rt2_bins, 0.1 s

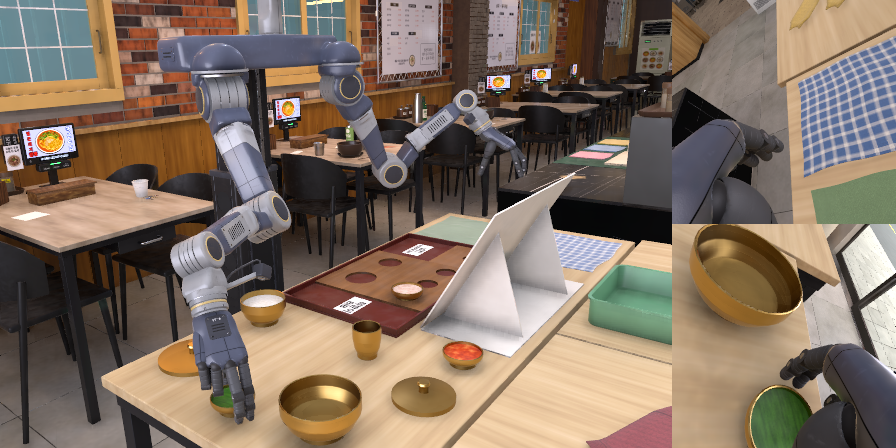R 497 -562 24, 0 0 -100, 91 -42 0, 90, tips 15 -6 124, 24 99 125, 7 100 125, -10 40 66, -21 39 60. L 408 550 183, 0 0 -100, -94 -35 0, 96, tips 15 12 123, 21 -106 124, 4 -106 125, -13 -107 122, -28 -104 102. Base. Camera 1167 -1057 547, -64 72 -28, 75 66 -4

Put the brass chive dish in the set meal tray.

0 128 128 128 128 128 128 45 128 128 128 128 127 128 128 128 128 128 128 128 128 128 128 128 128 128 128 128 128 0 128 128 128 128 128 128 128 128 128 128 128 128 128 128 128 128 128 128
